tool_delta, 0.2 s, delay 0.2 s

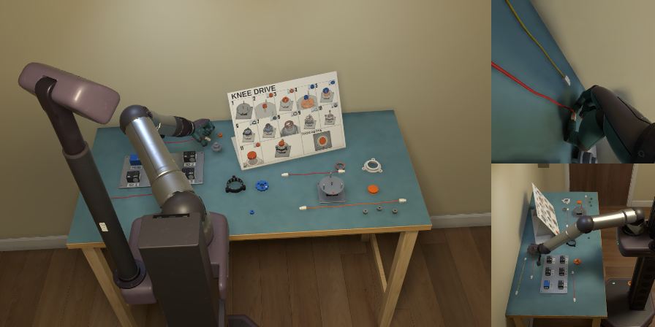R -243 1430 1506, 50 87 -4, 19 -7 98, 6, tips 17 29 105, 19 56 107, 6 44 74, -10 40 66, -21 39 59. Base. Camera 1429, -5 72 69, 100 7 0

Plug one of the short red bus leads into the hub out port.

R501498502500500500496t501505499i501493497m500500499r500500499l500500499 B500500500
